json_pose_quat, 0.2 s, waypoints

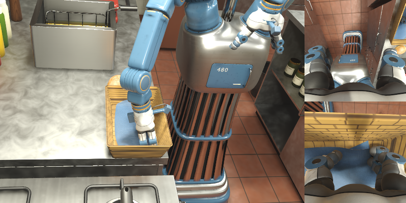R 528 -393 31, 8 28 -96, 100 -6 7, 55, tips 0 -39 115, 15 39 117, -15 39 117. L 440 -77 338, 0 0 -100, 0 -100 0, 115, tips 0 72 116, 15 -71 117, -15 -71 117. Camera 1312 -578 825, -76 17 -63, 12 98 12
{"right": {"position": [0.528, -0.393, 0.031], "rotation": [0.073, -0.716, -0.682, -0.128], "gripper": 0.055, "thumb": [0.000, -0.039, 0.115], "index": [0.015, 0.039, 0.117], "middle": [-0.015, 0.039, 0.117]}, "left": {"position": [0.440, -0.077, 0.338], "rotation": [0.000, 1.000, -0.001, 0.000], "gripper": 0.115, "thumb": [0.000, 0.072, 0.116], "index": [0.015, -0.071, 0.117], "middle": [-0.015, -0.071, 0.117]}}

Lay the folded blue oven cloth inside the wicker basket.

{"right": {"position": [0.525, -0.392, 0.026], "rotation": [0.067, -0.700, -0.699, -0.132], "gripper": 0.038, "thumb": [0.000, -0.027, 0.113], "index": [0.015, 0.028, 0.115], "middle": [-0.015, 0.028, 0.115]}, "left": {"position": [0.441, -0.078, 0.338]}}
